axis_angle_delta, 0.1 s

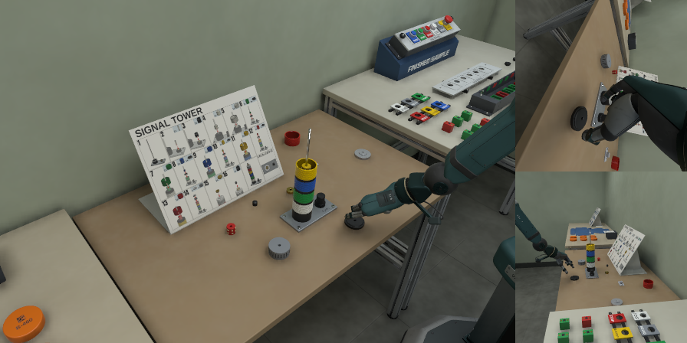R 350 -344 66, -11 -56 -82, 98 -19 0, 47, tips 15 5 124, 15 89 125, 7 44 74. Base. Camera 954 272 827, -34 -72 -61, -91 42 1

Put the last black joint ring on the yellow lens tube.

position: 0.0 -0.9 -1.5; rotation: 0.05 -0.02 -1.00 0.8; gripper: 4.7; thumb: 0.0 0.0 0.0; index: 0.0 0.0 0.0; middle: 0.0 0.0 0.0
base: 0.0 0.0 0.0
